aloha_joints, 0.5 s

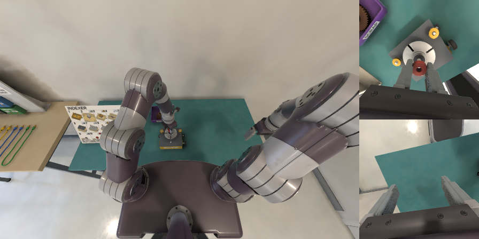R joints 45 -1 23 118 0 39 -45, 267 -393 305, 0 0 -100, 0 100 0, 94. L joints -21 37 15 111 0 17 153, 395 62 151, 0 0 -100, -74 -68 0, 30. Torso joints 862. Base. Head 0 57. Camera 12 -2 865, 54 0 -84, 0 -100 0
[-0.360, 0.649, 0.257, 1.931, -0.001, 0.301, 2.674, 0.32, 0.783, -0.015, 0.410, 2.065, 0.007, 0.679, -0.790, 1.00, 0.862, 0.000, 0.000, 0.000, -0.002, 0.995]

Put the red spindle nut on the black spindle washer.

[-0.359, 0.663, 0.264, 1.924, 0.017, 0.283, 2.685, 0.00, 0.783, -0.014, 0.410, 2.064, 0.008, 0.679, -0.790, 1.00, 0.862, 0.000, 0.000, 0.000, -0.002, 0.995]
